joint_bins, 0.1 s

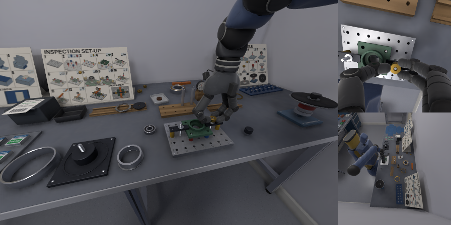R joints 148 44 -107 138 -75 45 -102, 456 -181 62, 0 0 -100, 28 -96 0, 15, tips 0 -20 158, 15 16 160, -15 17 160. Torso joints 283. Base. Head -3 34. Camera 141 -9 317, 83 -4 -56, -5 -100 0

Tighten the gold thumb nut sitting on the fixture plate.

127 128 129 128 127 128 165 1 128 128 128 128 128 128 128 128 128 128 128 128 128 128 128
